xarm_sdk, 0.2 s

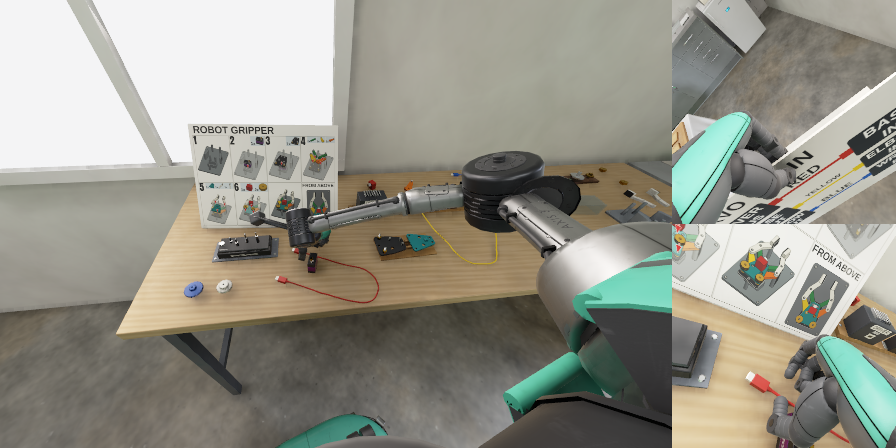R 534 -133 17, 5 8 -100, 81 -59 -1, 12, tips 17 28 106, 17 66 108, 7 43 74, -10 40 66, -21 39 59. L 104 623 380, -7 -14 -99, -45 -88 15, 0, tips 14 -38 124, 18 -51 125, 3 -51 124, -13 -51 121, -27 -54 109. Base. Camera 111 -32 534, 66 -29 -69, -38 -93 3
right.set_servo_cartesian([534.5, -133.2, 17.5, -179.4, -5.4, 53.8])
right.set_gripper_position(110)
right.move_thumb(17.4, 27.6, 106.2)
right.move_index(17.5, 66.4, 107.5)
right.move_middle(6.6, 43.5, 74.4)
right.move_ring(-9.8, 39.9, 66.2)
right.move_little(-21.2, 38.7, 59.2)
left.set_servo_cartesian([104.4, 623.1, 380.3, 171.3, -0.1, -27.1])
left.set_gripper_position(0)
left.move_thumb(13.7, -38.4, 124.4)
left.move_index(18.2, -51.0, 125.5)
left.move_middle(3.3, -51.5, 124.5)
left.move_ring(-13.0, -50.6, 121.5)
left.move_little(-27.2, -53.8, 108.8)
base.move(0.0, 0.0, 0.0)

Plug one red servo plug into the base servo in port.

right.set_servo_cartesian([537.3, -131.5, 2.5, -180.0, -5.4, 52.6])
right.move_thumb(17.3, 28.1, 106.5)
right.move_middle(6.6, 43.5, 74.5)
right.move_ring(-9.8, 40.0, 66.3)
right.move_little(-21.0, 38.8, 59.2)
left.set_servo_cartesian([104.3, 622.9, 381.3, 171.3, 0.0, -27.1])
left.move_thumb(15.4, -57.7, 116.9)
left.move_index(19.5, -35.6, 118.7)
left.move_middle(4.2, -48.4, 122.4)
left.move_ring(-12.4, -48.8, 120.3)
left.move_little(-27.2, -53.7, 108.8)
base.move(-0.1, 0.0, 0.0)
